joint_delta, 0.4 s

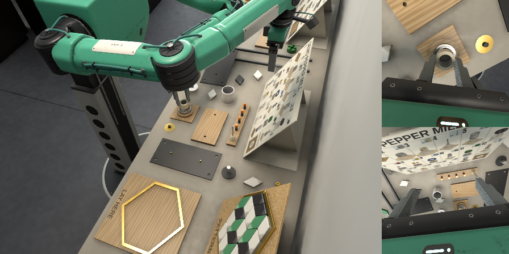R joints 97 7 -88 69 -84 95 -117, 657 44 330, 0 0 -100, 0 -100 0, 110. L joints 61 21 -100 131 45 -89 71, 319 -2 72, 16 -13 -98, -65 -76 0, 35. Torso joints 774. Base. Camera 764 -790 975, -31 57 -77, 92 37 -10

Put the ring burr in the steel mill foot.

L495503495493492508495490
